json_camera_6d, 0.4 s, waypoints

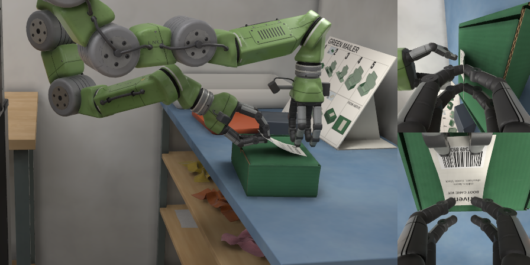R 246 14 1563, -3 96 27, -10 -27 96, 25, tips 18 -21 147, 18 20 147, -18 20 146, -18 -20 147. L 149 5 1548, 86 46 23, -50 85 18, 0, tips 19 5 145, 18 -5 145, -18 -4 145, -18 5 145. Base. Camera 531, 5 -96 -27
{"right": {"position": [0.246, 0.014, 1.563], "rotation": [-0.995, -0.001, -0.102, -0.098, -0.269, 0.958], "gripper": 0.025, "thumb": [0.018, -0.021, 0.147], "index": [0.018, 0.020, 0.147], "middle": [-0.018, 0.020, 0.146], "ring": [-0.018, -0.020, 0.147]}, "left": {"position": [0.149, 0.005, 1.548], "rotation": [0.110, 0.272, -0.956, -0.498, 0.847, 0.184], "gripper": 0.000, "thumb": [0.019, 0.005, 0.145], "index": [0.018, -0.005, 0.145], "middle": [-0.018, -0.004, 0.145], "ring": [-0.018, 0.005, 0.145]}, "base": [0.000, 0.000, 0.000]}

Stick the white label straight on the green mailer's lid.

{"right": {"position": [0.243, 0.037, 1.570], "rotation": [-0.995, 0.002, -0.101, -0.098, -0.270, 0.958], "gripper": 0.025, "thumb": [0.018, -0.021, 0.147], "index": [0.018, 0.021, 0.147], "middle": [-0.018, 0.020, 0.146], "ring": [-0.018, -0.020, 0.146]}, "left": {"position": [0.148, 0.006, 1.548], "rotation": [0.110, 0.273, -0.956, -0.500, 0.846, 0.184], "gripper": 0.000, "thumb": [0.019, -0.023, 0.126], "index": [0.018, 0.034, 0.114], "middle": [-0.018, 0.036, 0.113], "ring": [-0.018, -0.034, 0.115]}, "base": [0.000, 0.000, 0.000]}
